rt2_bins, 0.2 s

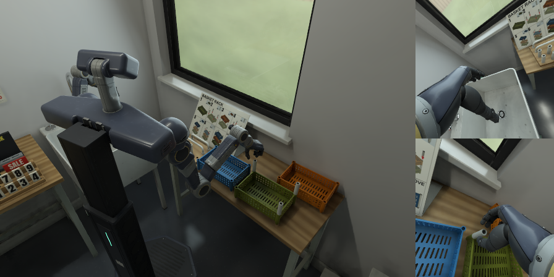R 519 -378 186, 2 3 -100, 85 -53 0, 30, tips 15 24 124, 24 70 125, 6 70 125, -10 41 66, -22 39 59. L 380 443 400, 0 0 -100, -100 0 0, 96, tips 15 12 123, 21 -106 124, 4 -106 125, -13 -107 122, -28 -104 102. Base. Camera -513 -695 1138, 68 39 -62, 48 -88 -3

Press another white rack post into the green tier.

0 131 162 125 127 129 146 175 128 128 128 128 128 128 128 128 128 128 127 128 128 128 128 128 128 128 128 128 128 0 128 128 128 128 128 128 128 128 128 128 128 128 128 128 128 128 128 128
